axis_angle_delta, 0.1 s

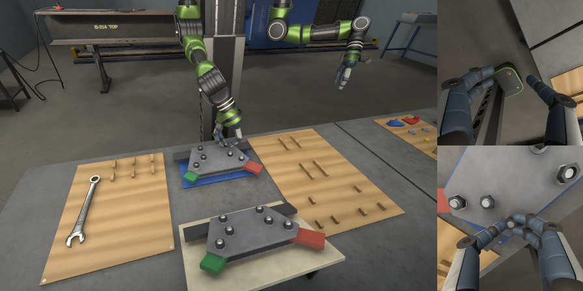R 519 -166 51, 1 -2 -100, -66 -76 1, 7, tips 0 -13 143, 12 13 145, -12 8 143. L 350 453 164, -1 0 -100, 83 -56 0, 55, tips 0 37 146, 12 -35 146, -12 -36 146. Base. Camera 1085 -387 537, -73 25 -63, 29 96 4

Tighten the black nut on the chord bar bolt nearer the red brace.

right position: 0.1 0.0 0.2; rotation: 0.06 -0.06 -1.00 26.1; gripper: 0.0; thumb: 0.0 3.1 -1.9; index: 0.0 -2.8 -1.6; middle: 0.0 -1.9 -1.0
left position: 0.0 0.0 0.0; rotation: 0.34 -0.94 0.03 0.1; gripper: 5.5; index: 0.0 0.0 0.0; middle: 0.0 0.0 0.0
base: 0.0 0.0 0.0
